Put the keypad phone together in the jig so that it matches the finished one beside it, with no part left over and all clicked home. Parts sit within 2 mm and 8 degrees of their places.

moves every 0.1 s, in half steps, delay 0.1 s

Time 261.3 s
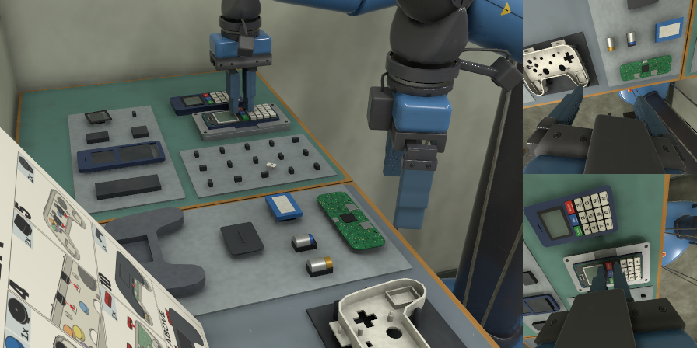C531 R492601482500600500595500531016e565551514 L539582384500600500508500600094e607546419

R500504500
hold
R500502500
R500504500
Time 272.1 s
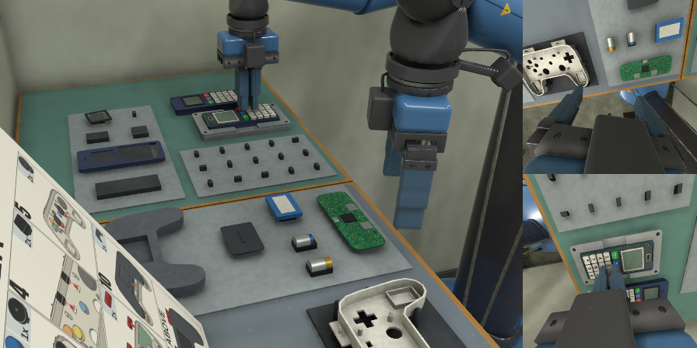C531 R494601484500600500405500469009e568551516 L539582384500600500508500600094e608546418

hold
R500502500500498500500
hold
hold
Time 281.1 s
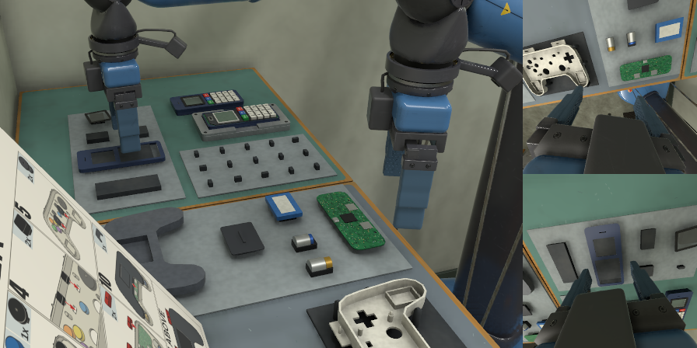C531 R447600448500600500467500594072e516532487 L539582384500600500508500600094e607546419

R495528495
R502518500
R502504500
hold
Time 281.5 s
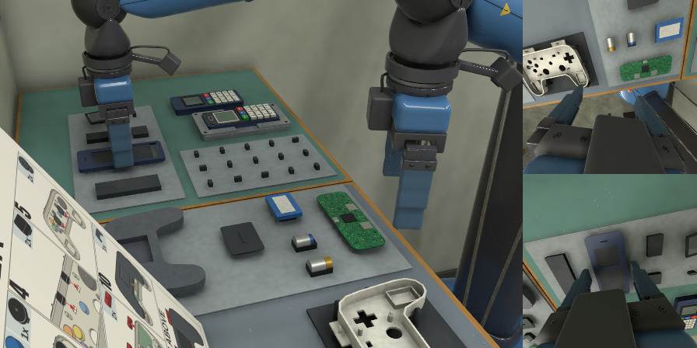C531 R446604447500600500469500595072e514531486 L539582384500600500508500600094e607546419

hold
hold
R498502500
hold
R500502500
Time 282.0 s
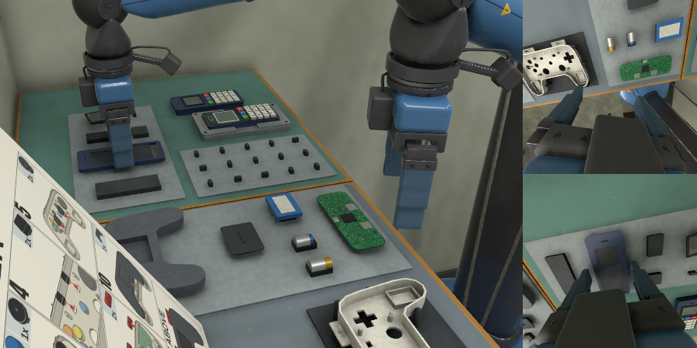C531 R446604447500600500469500595072e514530486 L539582384500600500508500600094e608546418

R500504500
R500506500
R498504500
R498504500
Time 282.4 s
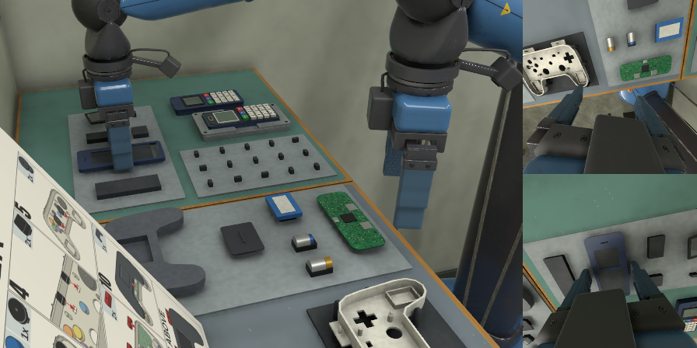C531 R446605447500600500469500595072e514530485 L539582384500600500508500600094e607546419

hold
hold
R502500502500500500494
hold
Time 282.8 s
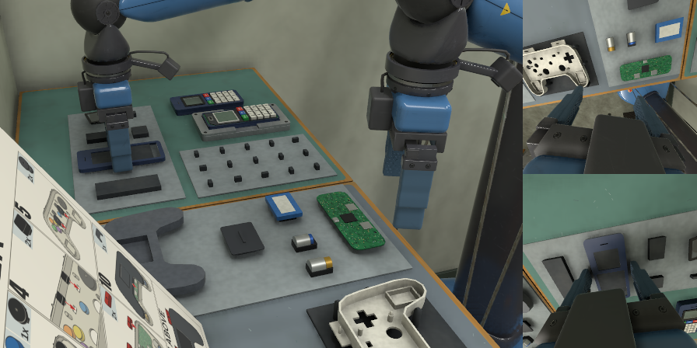C531 R446606447500600500469500595072e514530485 L539582384500600500508500600094e608546418

hold
R500498500500500500494
hold
R500500500500500500494
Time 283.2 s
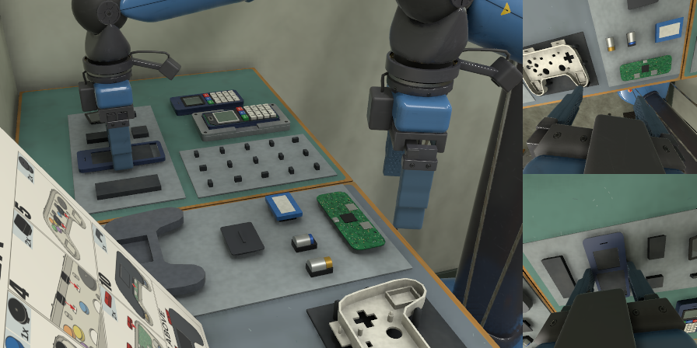C531 R446606447500600500469500595061e514530485 L539582384500600500508500600094e607546419

hold
R500500500
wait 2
R500486500
R502470502
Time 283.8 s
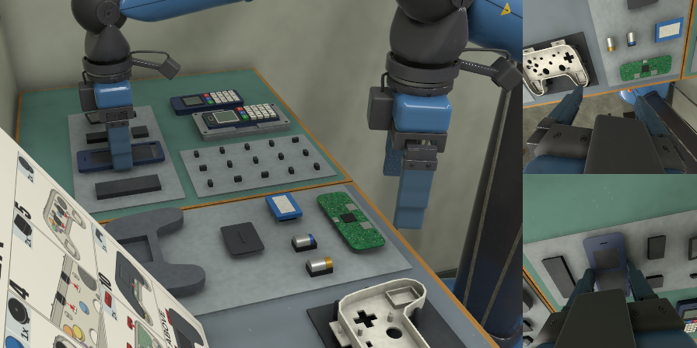C531 R446605447500600500469500595060e514530486 L539582384500600500508500600094e608546418

R512464510
R527466519
R541478528
R551492536
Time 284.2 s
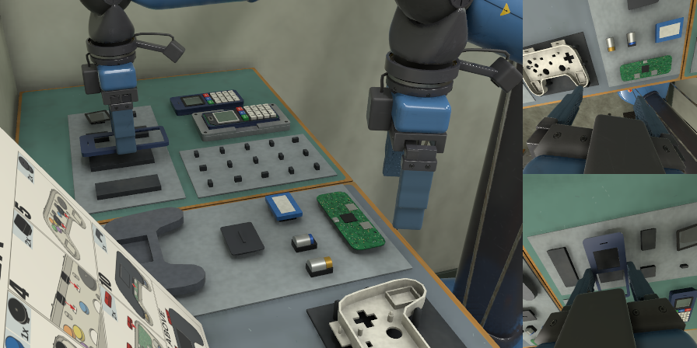C531 R450598450500600500469500595060e521536490 L539582384500600500508500600094e607546418

R554500541
R554502541
R554502539
R554502539
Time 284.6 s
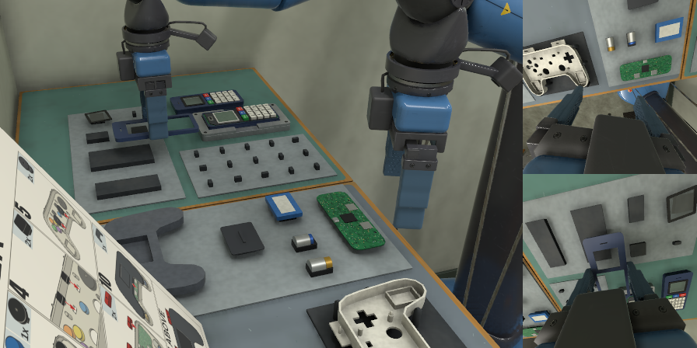C531 R461598459500600500469500595060e533544497 L539582384500600500508500600094e607546418

R554500539
R554500539
R556500539
R556500539
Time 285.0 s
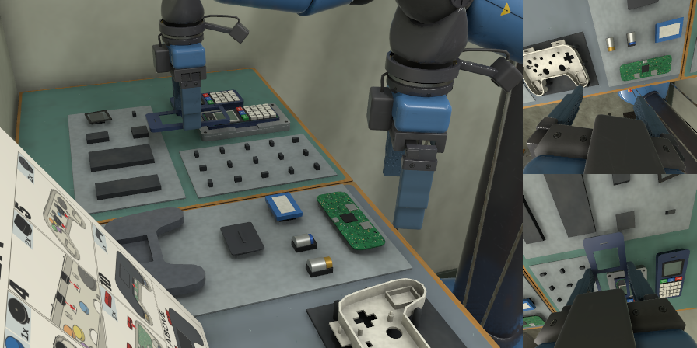C531 R473598468500600500469500595060e546549505 L539582384500600500508500600094e607546418

R554500539
R551502538500500500500
R553502537
R550506534
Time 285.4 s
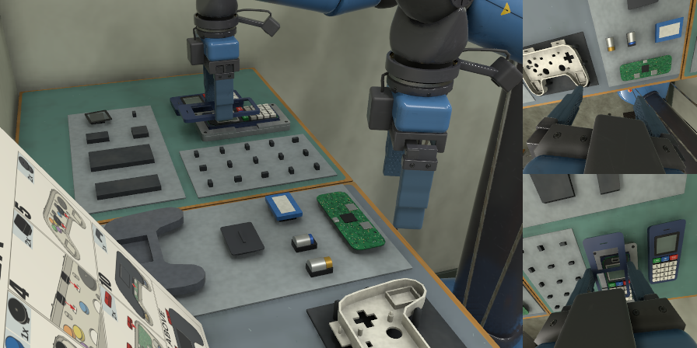C531 R485598476500600500469500595060e559551511 L539582384500600500508500600094e607546418

R531516522
R512524510
R502518502
hold
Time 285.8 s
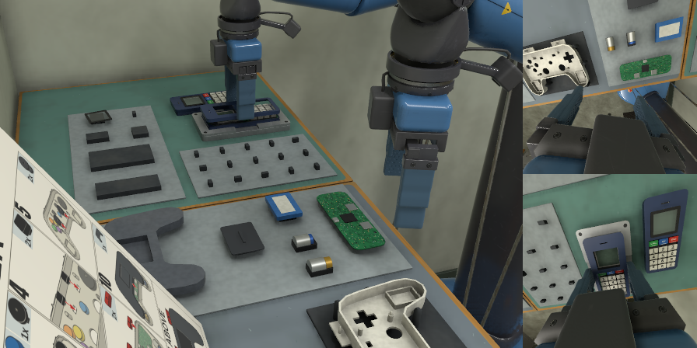C531 R491602481500600500469500595060e564551514 L540582384500600500508500600094e608546418

hold
hold
hold
hold
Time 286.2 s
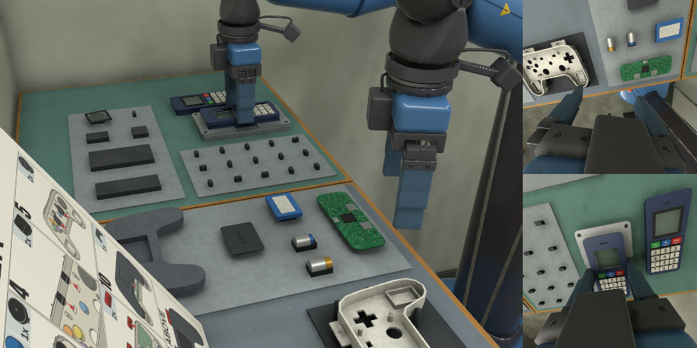C531 R491602480500600500469500595060e563551514 L539582384500600500508500600094e607546418

hold
R500500502
hold
R502500502
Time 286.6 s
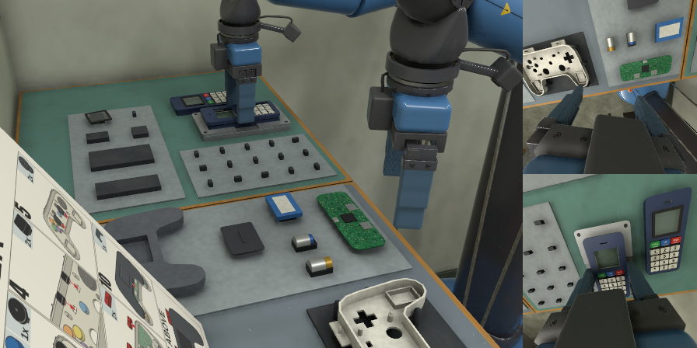C531 R491602481500600500469500595060e564551514 L539582384500600500508500600094e607546419

hold
R502500500
R502502500
hold
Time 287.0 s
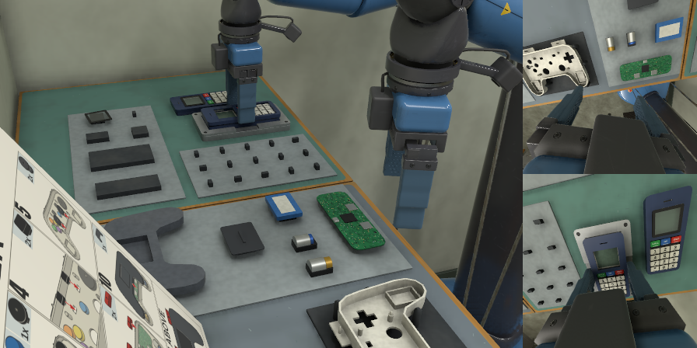C531 R492602481500600500469500595060e564551514 L539582384500600500508500600094e607546419

R500502500
hold
hold
R500500500
R500502500
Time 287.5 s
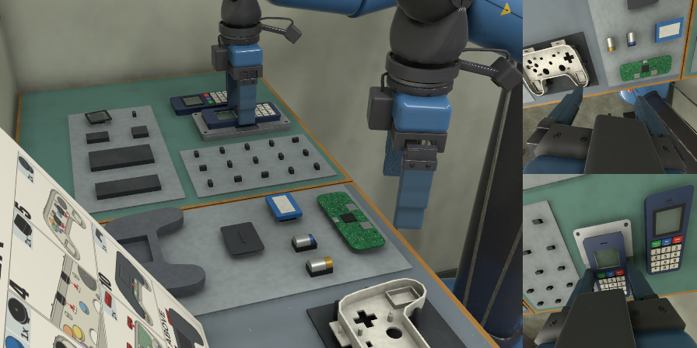C531 R492603481500600500469500595060e564551514 L539582384500600500508500600094e607546419

hold
hold
hold
R500502500
hold
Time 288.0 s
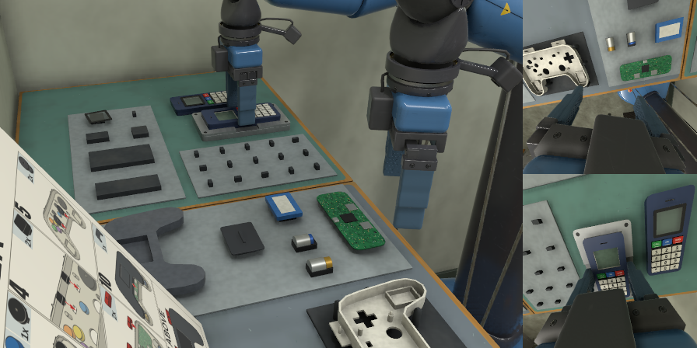C531 R492603481500600500469500595060e564551514 L539582384500600500508500600094e607546419

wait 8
R500502500
hold
R500504500
R500506500
R500508500
hold
R502510500
R502512500
R502514500
